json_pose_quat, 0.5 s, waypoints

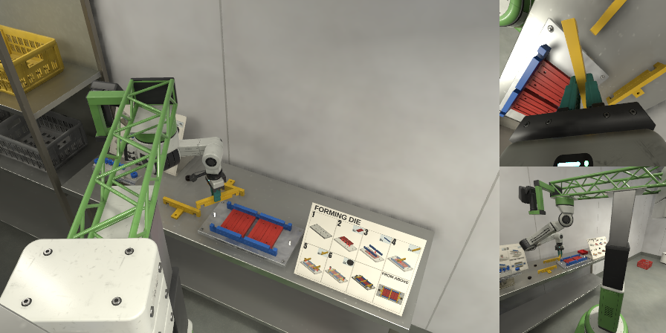R 525 -154 124, -1 0 -100, 90 44 0, 16. Base. Camera -844 -316 1475, 76 1 -65, 0 -100 -1
{"arm": {"position": [0.525, -0.154, 0.124], "rotation": [0.003, -0.529, -0.848, 0.001], "gripper": 0.016}, "base": [0.000, 0.000, 0.000]}

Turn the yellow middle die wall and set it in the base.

{"arm": {"position": [0.424, -0.294, 0.116], "rotation": [0.000, -0.246, -0.969, 0.005], "gripper": 0.000}}
